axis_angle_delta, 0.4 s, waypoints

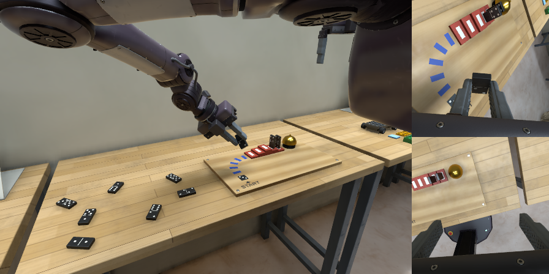R 481 -174 337, 0 0 -100, 0 -100 0, 110. L 425 172 123, 4 -72 -69, -43 -63 64, 24. Base. Camera -148 397 379, 91 -19 -38, -22 -98 -2

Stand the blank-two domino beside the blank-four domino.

right position: 0.0 0.0 0.0
left position: 3.4 -4.5 0.1; rotation: -0.06 -0.82 -0.56 26.2; gripper: 2.1
base: 0.0 0.0 0.0
